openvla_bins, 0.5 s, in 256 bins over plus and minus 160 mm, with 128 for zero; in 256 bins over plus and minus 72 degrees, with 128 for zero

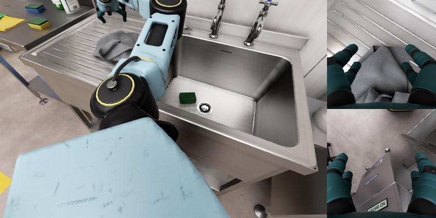R 427 301 109, 0 60 80, -34 -75 56, 112, tips 19 -66 131, 19 66 131, -19 66 131, -19 -66 131. L -235 -439 688, -10 -6 99, 99 -13 9, 81, tips 19 49 131, 19 -48 131, -19 -48 132, -19 48 131. Camera 1300, 0 -59 -80

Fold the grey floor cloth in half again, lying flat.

128 128 128 128 128 128 255 128 128 128 128 128 128 128 128 128 128 128 128 130 124 152 133 122 122 140 128 124 127 128 130 127 128 129 127 128 125 127
